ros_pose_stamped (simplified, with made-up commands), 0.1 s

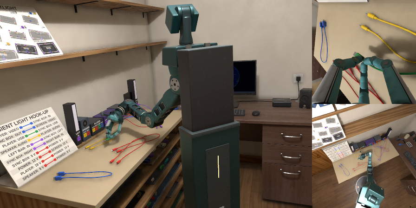R 475 305 880, -31 51 -80, 42 -69 -60, 3, tips 0 -14 153, 7 4 149, -7 4 149. Base. Camera -993 588 1426, 90 -37 -25, -40 -91 -9
pose: {position: {x: 0.4746, y: 0.3054, z: 0.8804}, orientation: {x: -0.914, y: -0.256, z: 0.083, w: 0.303}}
gripper: {position: 0.0030}
thumb: {thumb_x: 0.0000, thumb_y: -0.0141, thumb_z: 0.1528}
index: {index_x: 0.0065, index_y: 0.0038, index_z: 0.1487}
middle: {middle_x: -0.0067, middle_y: 0.0039, middle_z: 0.1486}
base: {forward: 0.0000, left: 0.0000, turn_left: 0.000}

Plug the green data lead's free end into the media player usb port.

pose: {position: {x: 0.4842, y: 0.2969, z: 0.8848}, orientation: {x: -0.929, y: -0.230, z: 0.020, w: 0.290}}
gripper: {position: 0.0038}
thumb: {thumb_x: 0.0000, thumb_y: -0.0137, thumb_z: 0.1527}
index: {index_x: -0.0076, index_y: -0.0037, index_z: 0.1380}
middle: {middle_x: 0.0075, middle_y: -0.0037, middle_z: 0.1379}
base: {forward: 0.0001, left: 0.0000, turn_left: 0.000}
